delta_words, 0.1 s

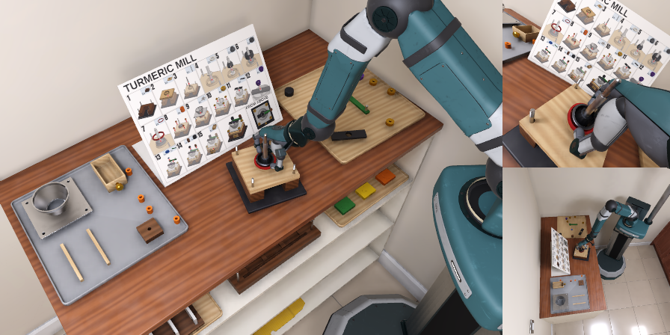R 28 949 773, -19 97 -13, -55 1 83, 31, tips 16 15 110, 16 78 111, 6 44 67. Base. Camera 1029, -1 78 62, 100 1 0

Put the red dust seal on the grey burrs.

R right 0 close 2t500501500i500499501m500500500 B500500500
